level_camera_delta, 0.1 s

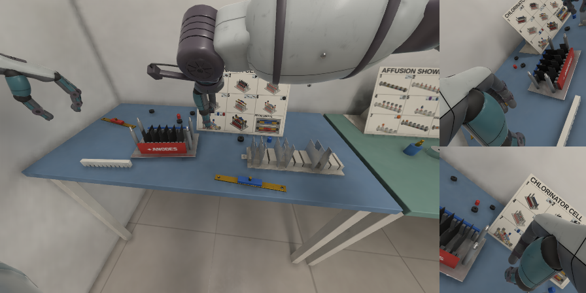R -40 250 430, 3 100 6, 3 -6 100, 0, tips 21 44 153, 24 73 155, 9 54 93. L -506 215 432, 0 100 0, -60 0 -80, 50, tips 22 -23 153, 30 -93 154, 6 -93 154. Camera 421, 0 65 76, 100 0 0

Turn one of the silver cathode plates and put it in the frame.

R514500495500519499500t500500500i500500500m500501499 L499500499500500500501t500500500i500501500m500500500
